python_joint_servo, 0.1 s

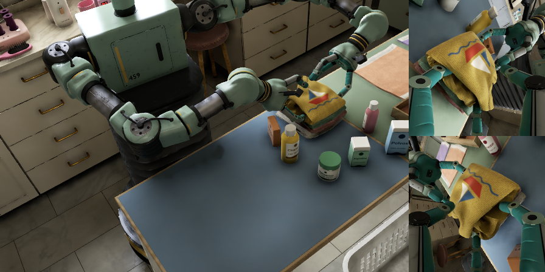R joints 78 -13 -82 83 -117 57 -19, 369 357 913, -9 76 -64, 11 -63 -77, 91, tips 0 -54 147, 47 28 147, -46 26 147. L joints 30 91 -42 82 -61 103 -135, 354 458 917, 9 -84 -53, 4 -53 85, 98, tips 0 56 147, 49 -28 147, -52 -29 146. Torso joints 276. Base. Camera 1124 -199 1704, -68 23 -70, 43 89 -12
right.servo_j([1.357, -0.233, -1.440, 1.456, -2.037, 0.986, -0.339])
right.gripper.move(0.091)
right.move_thumb(0.000, -0.054, 0.147)
right.move_index(0.047, 0.028, 0.147)
right.move_middle(-0.046, 0.026, 0.147)
left.servo_j([0.520, 1.595, -0.737, 1.433, -1.068, 1.806, -2.363])
left.gripper.move(0.098)
left.move_thumb(0.000, 0.056, 0.147)
left.move_index(0.049, -0.028, 0.147)
left.move_middle(-0.052, -0.029, 0.146)
torso.move(0.276)
base.move(0.000, 0.000, 0.000)

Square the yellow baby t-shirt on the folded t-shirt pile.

right.servo_j([1.355, -0.234, -1.440, 1.454, -2.036, 0.985, -0.341])
right.gripper.move(0.097)
right.move_thumb(0.000, -0.055, 0.147)
right.move_index(0.049, 0.029, 0.147)
right.move_middle(-0.050, 0.030, 0.147)
left.servo_j([0.516, 1.595, -0.741, 1.433, -1.059, 1.795, -2.371])
left.gripper.move(0.096)
left.move_index(0.048, -0.029, 0.147)
left.move_middle(-0.046, -0.032, 0.146)
